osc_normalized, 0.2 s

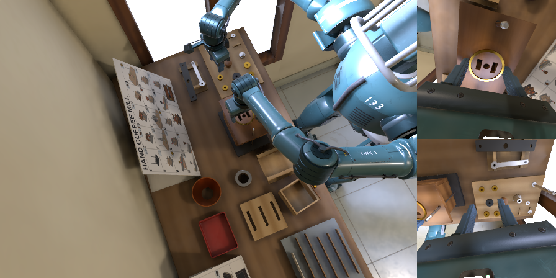R 410 -335 193, 0 0 -100, 14 -99 0, 44. L 394 -136 151, 0 0 -100, 100 2 0, 69. Base. Camera 576 260 1241, -3 -31 -95, -93 37 -9

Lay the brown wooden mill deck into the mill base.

[0.000, 0.000, 0.000, 0.000, 0.000, 0.000, 0.19, 0.000, -0.004, -0.030, 0.000, 0.000, 0.000, 0.08, 0.000, 0.000, 0.000]
